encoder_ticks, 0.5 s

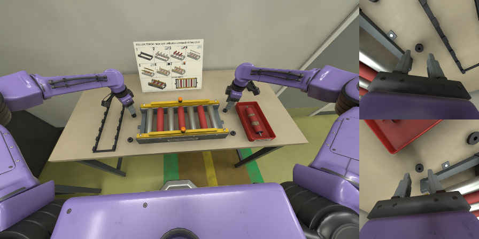R joints 120 45 39 87 -43 -76 -23, 556 -321 73, 0 1 -100, -94 33 0, 44. L joints 120 37 41 90 -43 -73 7, 554 246 73, 0 -1 -100, 76 65 0, 44. Torso joints 760. Base. Head -4 57. Camera 120 -5 612, 54 -3 -84, -6 -100 0
3418,2557,2487,3041,1554,1186,1789,44,3408,2468,2512,3072,1559,1220,2127,44,760,0,0,2048,2006,2700

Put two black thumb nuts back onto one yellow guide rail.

3399,2549,2481,3036,1541,1211,1802,44,3390,2462,2506,3067,1544,1244,2166,44,761,0,0,2048,2006,2700
